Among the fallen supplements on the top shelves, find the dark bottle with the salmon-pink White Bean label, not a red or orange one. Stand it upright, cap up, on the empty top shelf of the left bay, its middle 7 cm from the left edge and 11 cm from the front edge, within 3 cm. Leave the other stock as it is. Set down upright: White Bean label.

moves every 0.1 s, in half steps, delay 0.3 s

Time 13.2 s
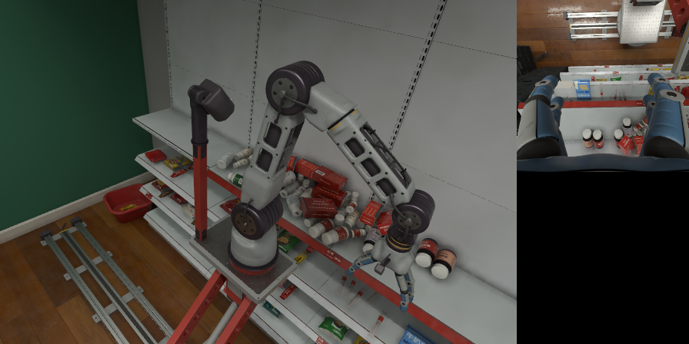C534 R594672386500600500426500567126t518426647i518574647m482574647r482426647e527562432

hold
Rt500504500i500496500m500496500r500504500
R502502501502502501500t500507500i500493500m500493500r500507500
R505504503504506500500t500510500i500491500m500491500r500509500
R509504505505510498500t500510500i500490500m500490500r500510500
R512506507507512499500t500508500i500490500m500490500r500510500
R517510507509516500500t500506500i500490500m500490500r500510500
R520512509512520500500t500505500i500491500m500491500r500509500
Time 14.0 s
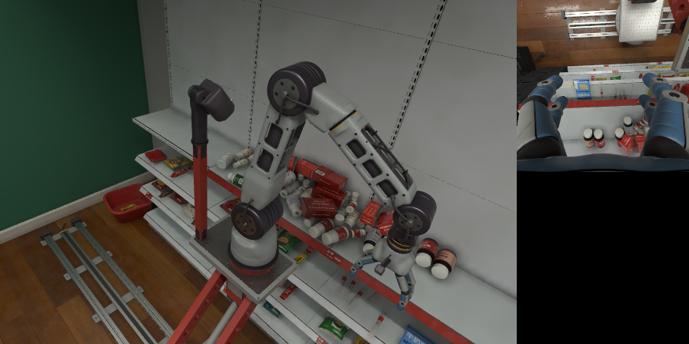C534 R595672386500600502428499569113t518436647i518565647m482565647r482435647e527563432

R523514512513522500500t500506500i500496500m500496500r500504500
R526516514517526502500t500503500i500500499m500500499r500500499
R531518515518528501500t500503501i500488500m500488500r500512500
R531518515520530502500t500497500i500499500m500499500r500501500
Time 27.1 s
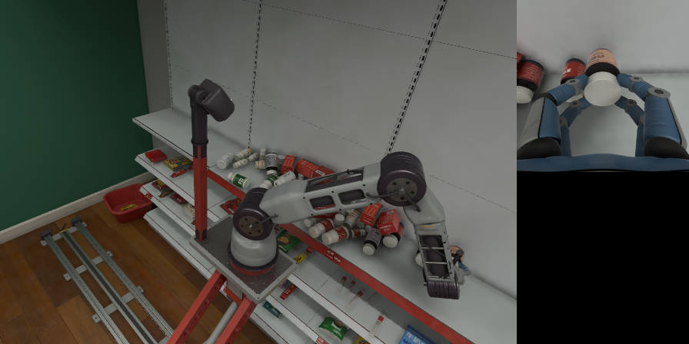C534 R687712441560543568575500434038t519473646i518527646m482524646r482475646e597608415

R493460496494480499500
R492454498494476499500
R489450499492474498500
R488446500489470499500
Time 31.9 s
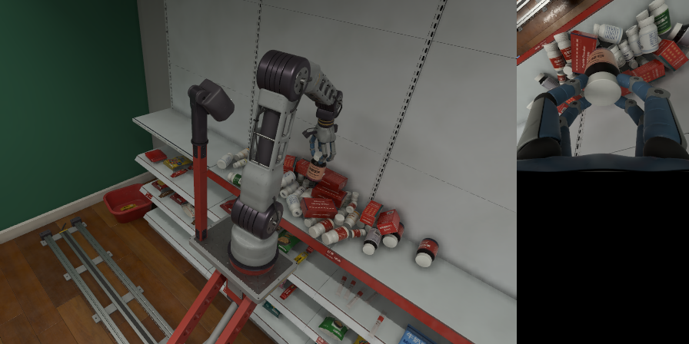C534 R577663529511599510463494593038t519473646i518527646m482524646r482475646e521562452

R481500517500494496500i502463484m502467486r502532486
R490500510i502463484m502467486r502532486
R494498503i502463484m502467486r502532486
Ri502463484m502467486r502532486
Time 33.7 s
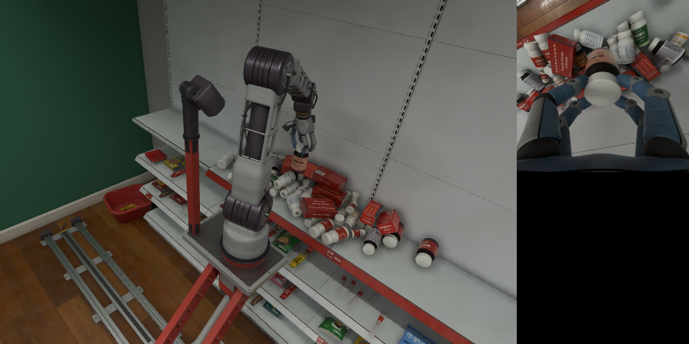C534 R558663545516598512453497588038t519473646i518527646m482524646r482475646e511562461

Ri502463484m502467486r502532486 B500545500
Ri502463484m502467486r502532486 B500549499
Ri502463484m502467486r502532486 B500552499
Ri502463484m502467486r502532486 B500555500
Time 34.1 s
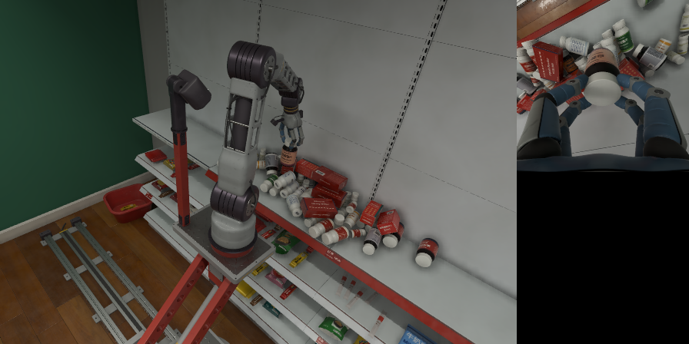C534 R548663555516598512453497588038t519473646i518527646m482524646r482475646e499562471

Ri502463484m502467486r502532486 B500558500
Ri502463484m502467486r502532486 B500561500
Ri502463484m502467486r502532486 B500564500
Ri502463484m502467486r502532486 B500566500
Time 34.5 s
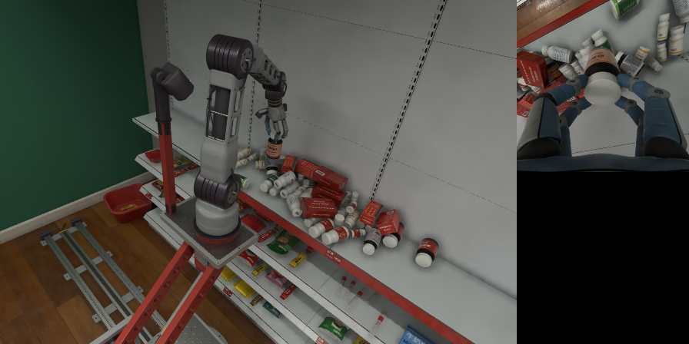C534 R531663571516598512453497588038t519473646i518527646m482524646r482475646e483562486

Ri502463484m502467486r502532487 B500568500
Ri502463484m502467486r502532487 B500570500
Ri502463484m502467486r502532486 B500572500
Ri502463484m502467486r502532486 B500573499
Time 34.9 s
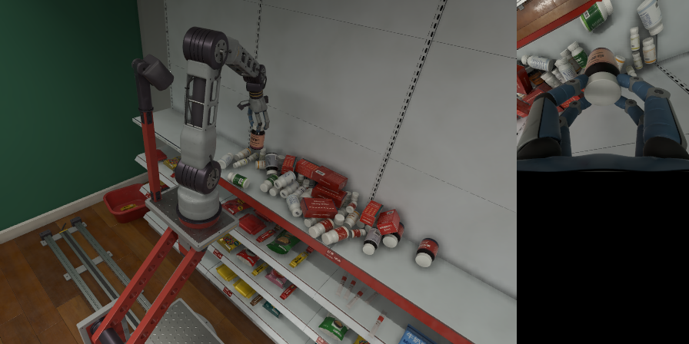C534 R511663589516598512453497588038t519473646i518527646m482524646r482475646e463562504

Ri502463484m502467486r502532487 B500575499
Ri502463484m502467486r502532487 B500576500
Ri502463484m502467486r502532487 B500577500
Ri502463484m502467486r502532486 B500577500
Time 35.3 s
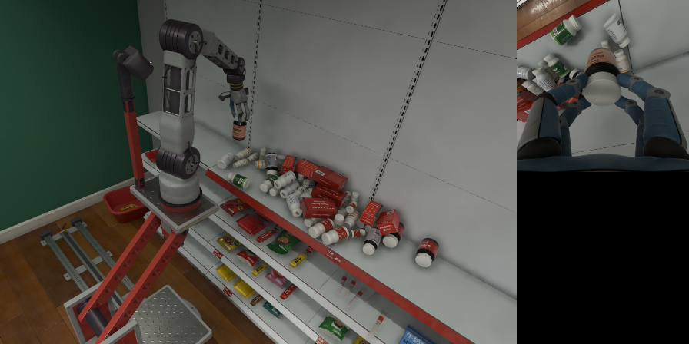C534 R488663609516598512453497588038t519473646i518527646m482524646r482475646e441562524

Ri502463484m502467486r502532486 B500578500
Ri502463484m502467486r502532487 B500578500
Ri502463484m503467486r503532487 B499578500
Ri502463484m503467486r503532487 B499577499
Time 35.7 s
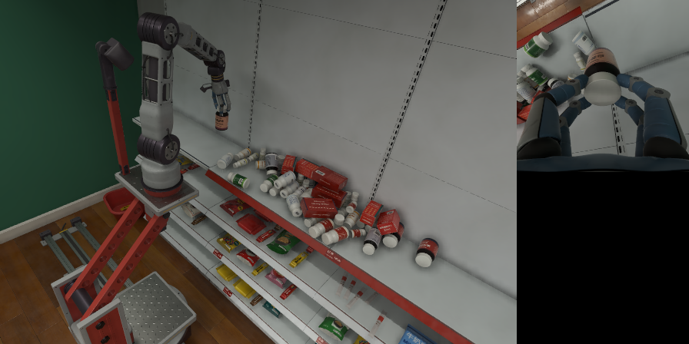C534 R465663631517598512454497589038t519473646i518527646m482524646r482475646e417562546

Ri503463484m503467486r503532486 B500577499
Ri503463484m503467486r503532486 B500577500
Ri503463484m503467486r503532487 B500576500
Ri503463484m503467486r503532487 B500574500
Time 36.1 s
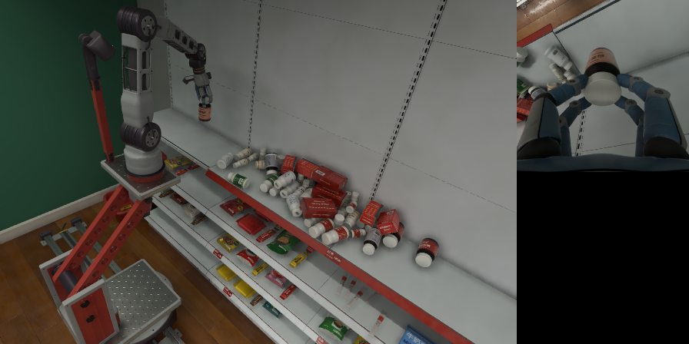C534 R440663653517598512454497589038t519473646i518527646m482524646r482475646e392562568

Ri503463484m503467486r503532487 B500572500
Ri503463484m503467486r503532486 B500571500
Ri503463484m503467486r503532486 B499570500
Ri503463484m503467486r503532487 B499568500
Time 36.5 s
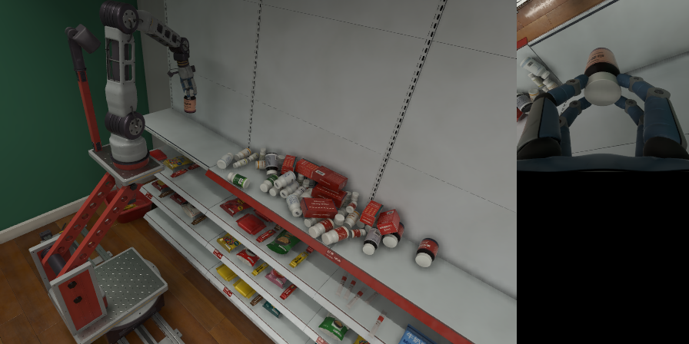C534 R416663675517598512454497589038t519473646i518527646m482524646r482475646e368562590

Ri503463484m503467486r503532487 B500565500
Ri503463484m503467486r503532486 B500562499
Ri503463484m503467486r503532486 B500560499
Ri503463484m503467486r503532487 B500557500
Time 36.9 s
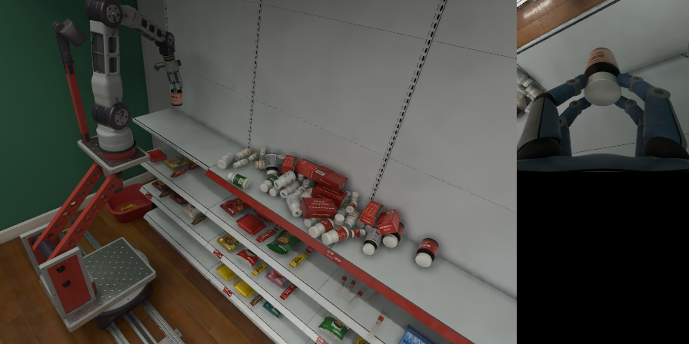C534 R394663694517598512454497589038t519473646i518527646m482524646r482475646e346562610

Ri503463484m503467486r503532487 B500554500
Ri503463484m503467486r503532486 B500551500
Ri503463484m503467486r503532486 B499548500
Ri503463484m503467486r503532487 B499544500
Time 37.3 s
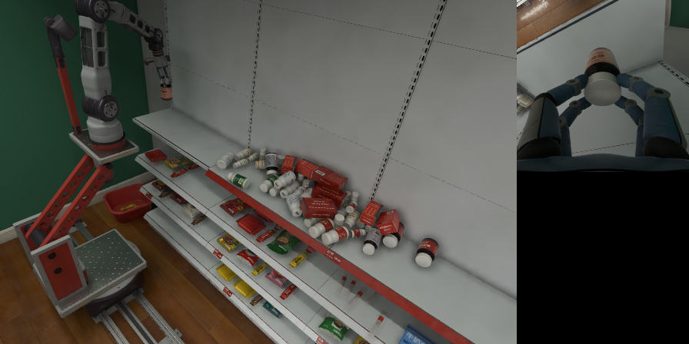C534 R375663712517598512454497589038t519473646i518527646m482524646r482475646e327562627

Ri503463484m503467486r503532487 B500541500
Ri503463484m503467486r503532486 B500537500
Ri503463483m503467486r503532486 B500533500
Ri503463484m503467486r503532486 B500529500
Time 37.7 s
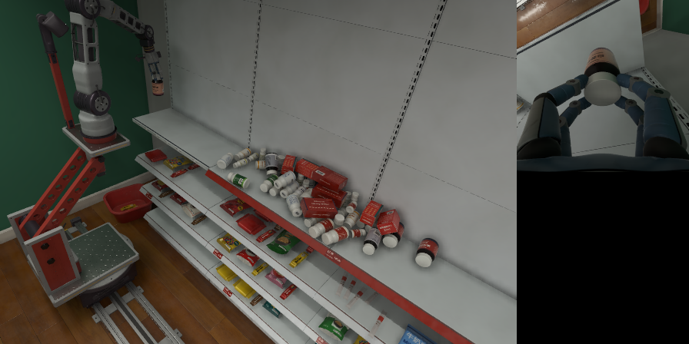C534 R362663724517598512454497589038t519473646i518527646m482524646r482475646e312562641

Ri503463484m503467486r503532486 B500526500
Ri503463484m503467486r503532486 B500522500
Ri503463484m503467486r503532486 B500517500
Ri503463483m503467486r503532486 B500512500
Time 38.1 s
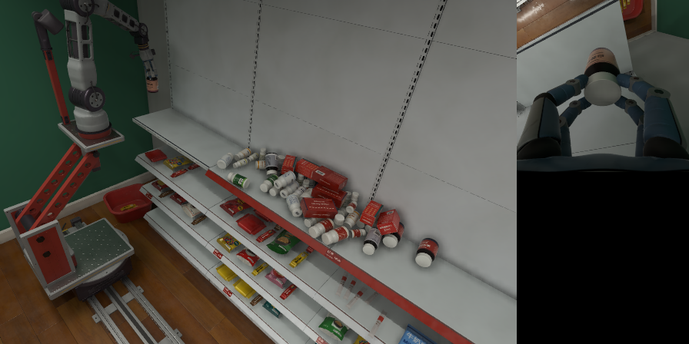C534 R350663735517598512454497589038t519473646i518527646m482524646r482475646e301562651

Ri503463483m503467486r503532486 B500508500
Ri503463484m503467486r503532486 B500505500
Ri503463484m503467486r503532486
Ri503463483m503467486r503532486
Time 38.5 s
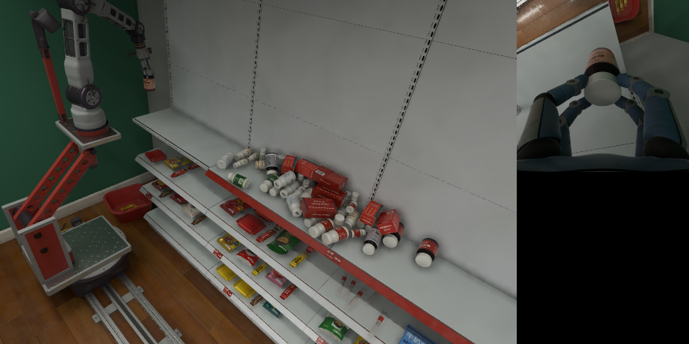C534 R344663740517598512454497589038t519473646i518527646m482524646r482475646e296562656

Ri503463483m503467486r503532486
Ri503463483m503467486r503532486
Ri503463484m503467486r503532486
Ri503463484m503467486r503532486
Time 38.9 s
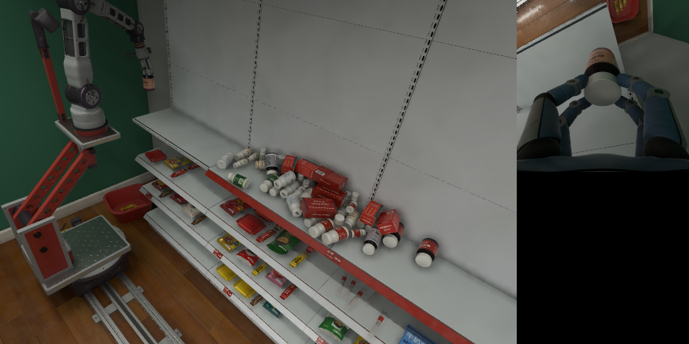C534 R343663741517598512454497589038t519473646i518527646m482524646r482475646e295562657

Ri503463483m503467486r503532486
Ri503463483m503467486r503532486
Ri503463483m503467486r503532486
Ri503463483m503467486r503532486
R500500500i503463483m503467486r503532486
R500504500i503463483m503467486r503532486
R500510500i503463483m503467486r503532486
R500522500i503463483m503467486r503532486
R500532500i503463483m503467486r503532486
R500544500i503463483m503467486r503532486
R501554498501500498500i503463483m503467486r503532486
R501562498i503463483m504467486r504532486
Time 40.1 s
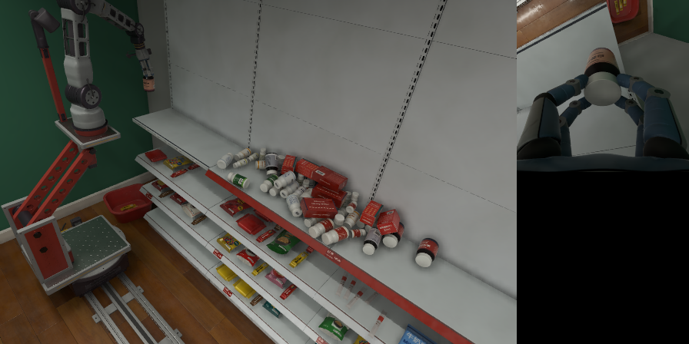C534 R343665741517598512454497589038t519473646i518527646m482524646r482475646e295562658

R499566497i503463483m504467486r504532486
R500570500i503463483m504467486r504532486
R500570500501500498500i503463483m504467486r504532486
R502570501i504463483m504467486r504532486
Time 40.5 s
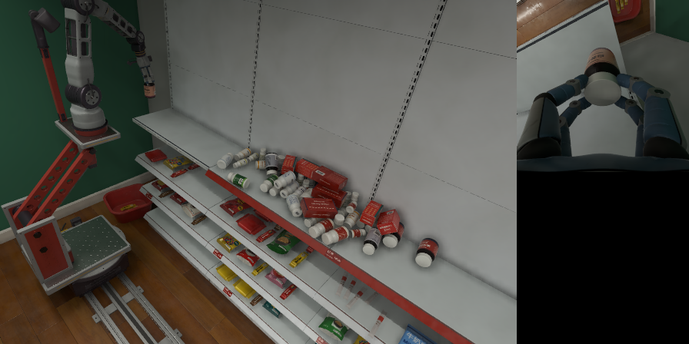C534 R343676741517598512454497589038t519473646i518527646m482524646r482475646e298563663

R502568501i504463483m504467486r504532486
R500566500i504463483m504467486r504532486
R498558499501498498500i504463483m504467486r504532486
R501546498i504463483m504467486r504532486
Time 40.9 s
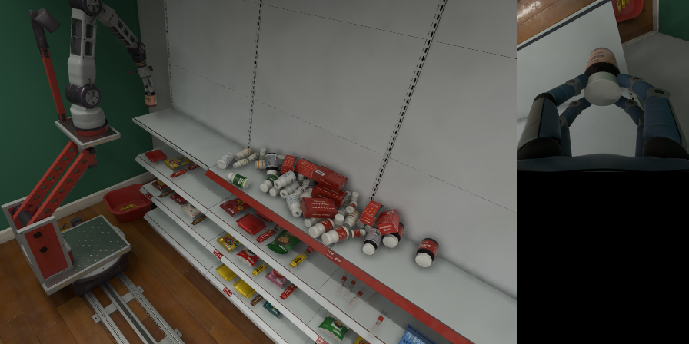C534 R343691741518598512454497589038t519473646i518527646m482524646r482475646e302565671

R503534499i504463483m504467486r504532486
R500522500i504463483m504467486r504532486
R498512499i504463483m504467486r504532486
R500504500i504463483m504467486r504532486
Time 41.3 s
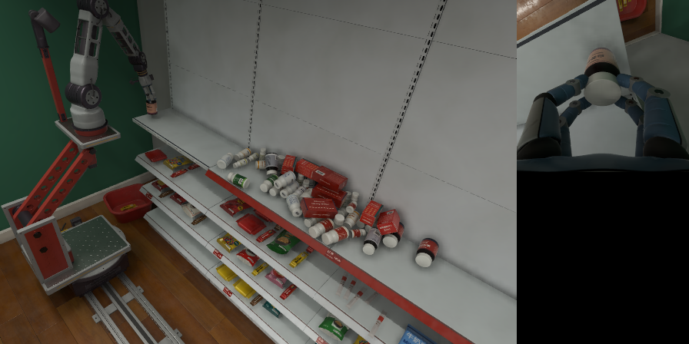C534 R343703741518597513453498588038t519473646i518527646m482524646r482475646e306569680

Ri504463483m504467486r504532486
Ri504463483m504467486r504532486
Ri504463483m504467486r504532486
Ri504463483m504467486r504532486
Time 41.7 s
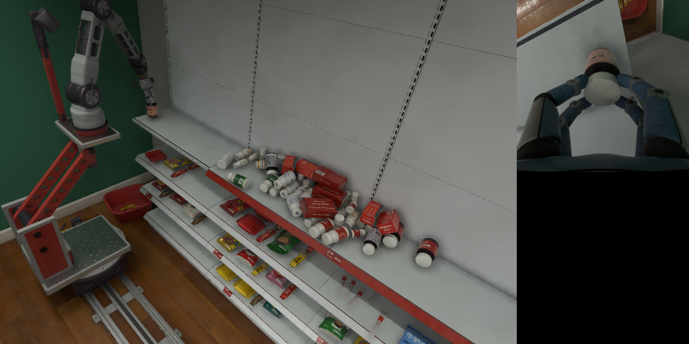C534 R344707741519597513453497588038t519473646i518527646m482524646r482475646e307570683

R500502500i504463483m504467486r504532486
R500504500i504463483m504467486r504532486
R500506500i504463483m504467486r504532486
R500506500i504463483m504467486r504532486
R500506500i504463483m504467486r504532486
R501504498i504463483m504467486r504532486
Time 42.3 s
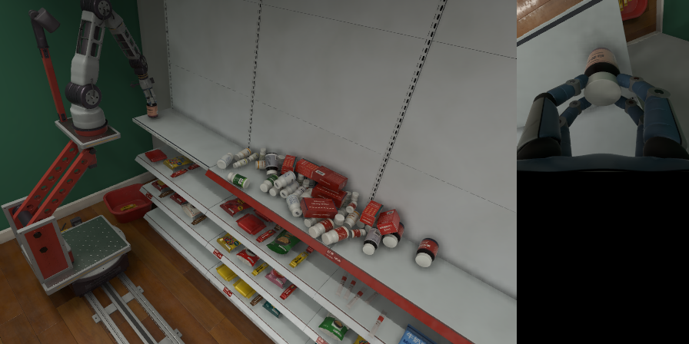C534 R344708741519597513453497588038t519473646i518527646m482524646r482475646e308570683

R501504498i504463483m504467486r504532486
R500506500i504463483m504467486r504532486
R499506502i504463483m504467486r504532486
R500504500i504463483m504467486r504532486
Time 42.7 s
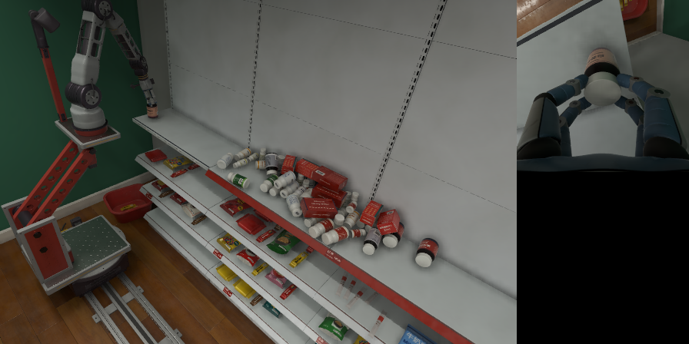C534 R344709741519597513453497588038t519473646i518527646m482524646r482475646e308571684

R500504500i504463483m504467486r504532486
R500504500i504463483m504467486r504532486
R498506499i504463483m504467486r504532486
R498506499i504463483m504467486r504532486
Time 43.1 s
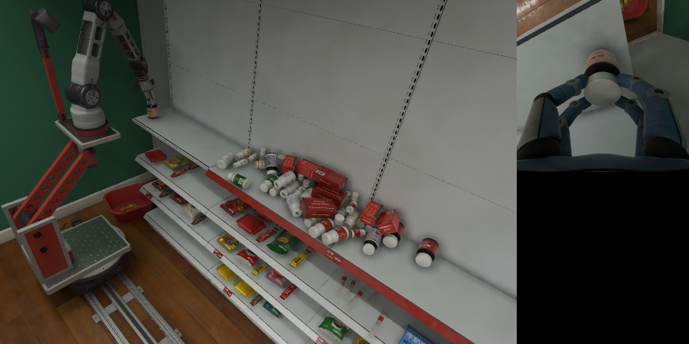C534 R344710741519597513453497588038t519473646i518527646m482524646r482475646e309571685

R500500500i504463483m504467486r504532486
Ri504463484m504467487r504532487
Ri504463483m504467486r504532486
Ri504463483m504467486r504532486
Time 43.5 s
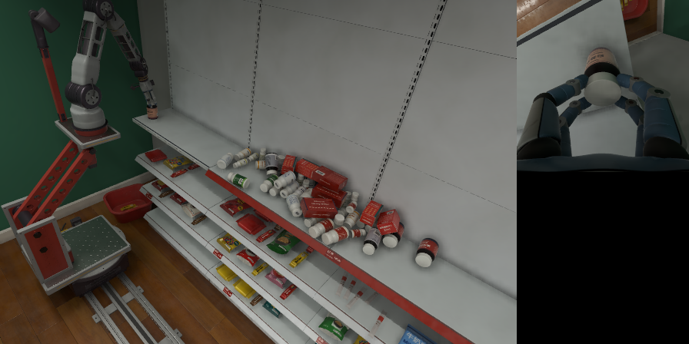C534 R344711741519597513453497588038t519473646i518527646m482524646r482475646e309571686

Ri504463484m504467486r504532487
Ri504463484m504467486r504532487
Rt499522492i503468487m503471489r503528490
Rt499510497i502486496m502487497r502512497
Rt500499500i500500501m500500501r500501500
Ri500501500m500501500r500500499
Rr500500499
Rt500499500i500500499m500500499
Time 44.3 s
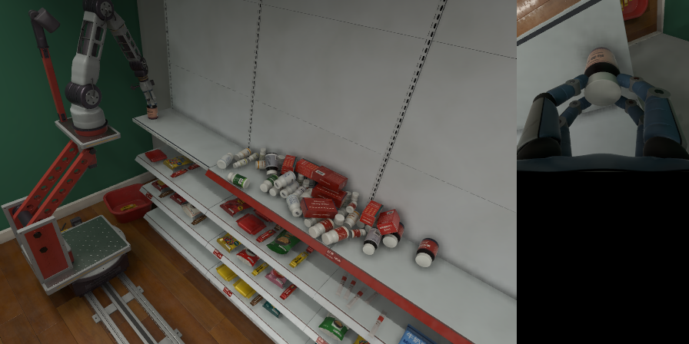C534 R344711741519597513453497588039t519473646i518527646m482525646r482475646e309571686

Rt500498500i500501500m500501500r500499501
Rt500494500i500506500m500506500r500493501
Rt500490501i500510500m500512500r500488501
Rt500489501i500512500m500514500r500487500
Rt500492500r500490500
hold
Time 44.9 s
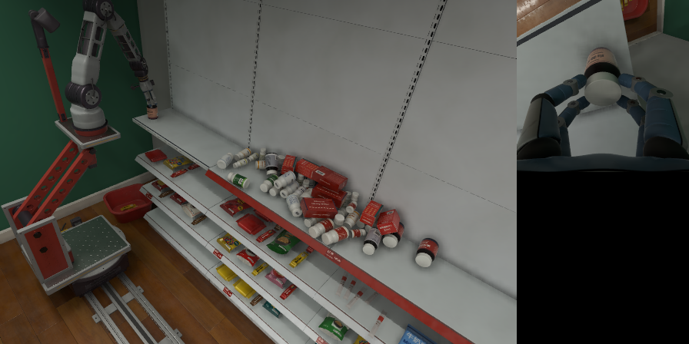C534 R344711741519597513453497588047t519468646i518531647m482529647r482471646e309571686

hold
hold
hold
hold
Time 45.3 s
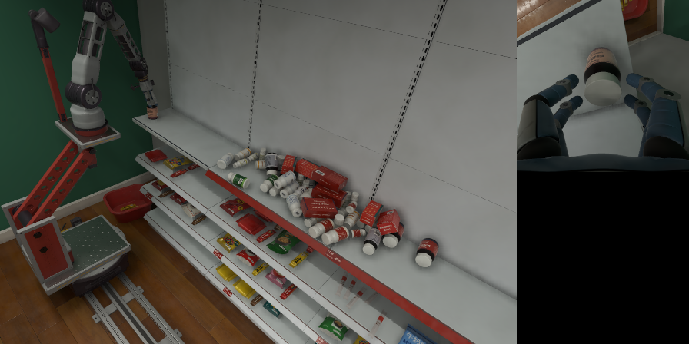C534 R344711741519597513453497588070t519457646i518543647m482543647r482458647e309571686

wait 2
R500494500t499498500i500503500m500503500r500497500
R500486500t499494500i500506500m500506500r500494500
R498472499t500491500i500509500m500509500r500491500
R498460499t500489500i500511500m500511500r500489500
R496446495t500489500i500511500m500511500r500489500
R495438493t500489500i500511500m500511500r500489500
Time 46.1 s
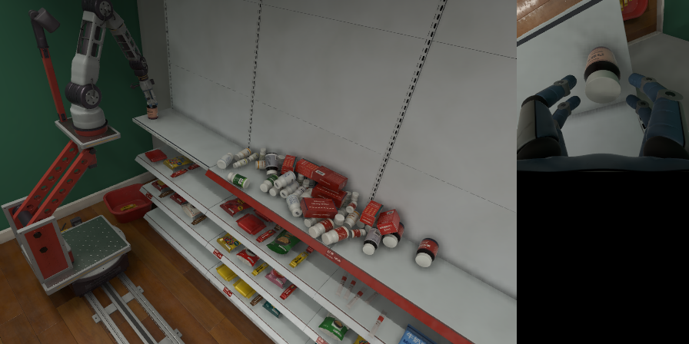C534 R344709741519597513453497588078t518453646i518547647m482547647r482453647e308571685

R489430487t500490501i500511500m500511500r500489500
R484428484t500490500i500511500m500511500r500489500
R478430477t500490500i500511500m500511500r500489500
R476436473t500494500m500508500r500492500
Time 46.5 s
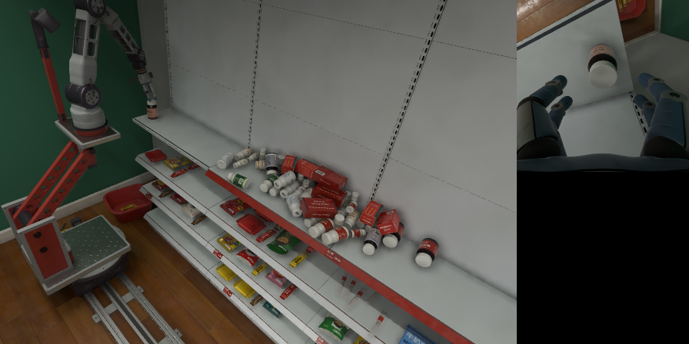C534 R343697740519597513453497588107t518438647i518561647m482560647r482439647e304567676

R468440467t500496500
R462444461i500501500
R458450452
R454458447
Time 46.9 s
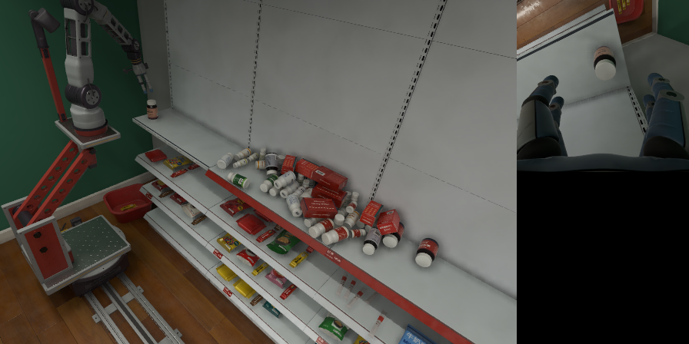C534 R338683735519597513453497588126t518427647i518574647m482574647r482426647e297563661

R450466445
R451472448
R457480454
R465488460
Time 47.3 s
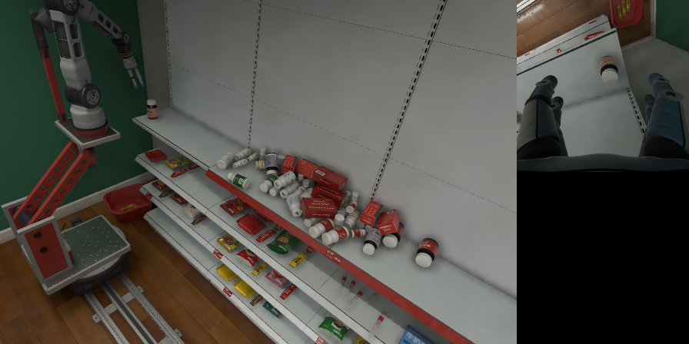C534 R328673724519597513453497588126t518426647i518574647m482574647r482426647e289561644

R476494473
R485498482
R492500493
hold
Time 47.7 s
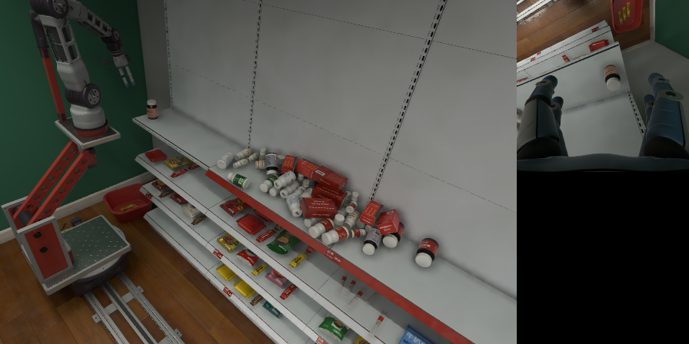C534 R320669716519597513453497588126t518426647i518574647m482574647r482426647e284563628

R500500500
hold
hold
hold
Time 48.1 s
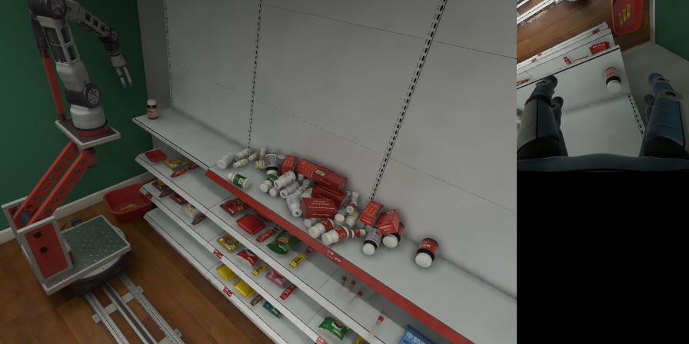C534 R318669714519597513453497588126t518426647i518574647m482574647r482426647e283563625

hold
hold
hold
hold
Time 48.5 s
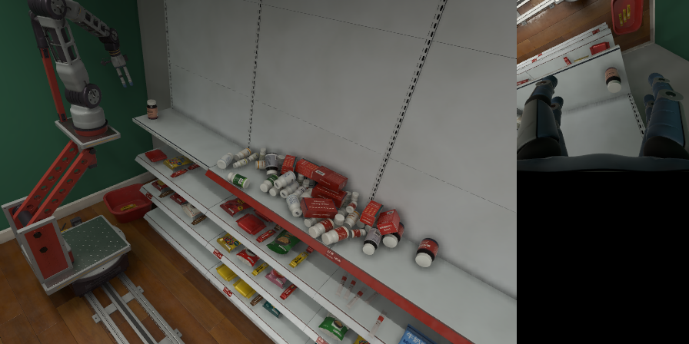C534 R318669714519597513453497588126t518426647i518574647m482574647r482426647e283563625

hold
